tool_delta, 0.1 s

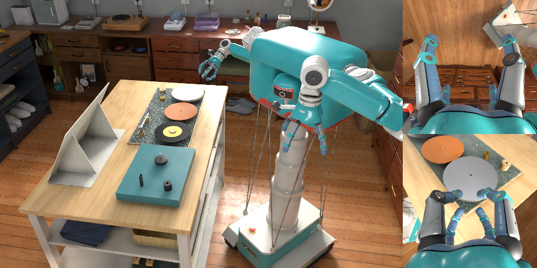R -11 927 1871, -62 56 -55, -21 56 80, 39, tips 0 -26 123, 26 0 123, 0 26 123, -26 0 123. L 278 631 846, 0 100 0, -60 0 80, 126, tips 0 73 123, 73 0 123, 0 -73 123, -73 0 123. Base. Camera 1026, -2 58 81, 100 3 0

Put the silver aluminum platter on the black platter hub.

R488511518502502505501t500499500i500500501m500500501r500500501 L500500500 B500500500
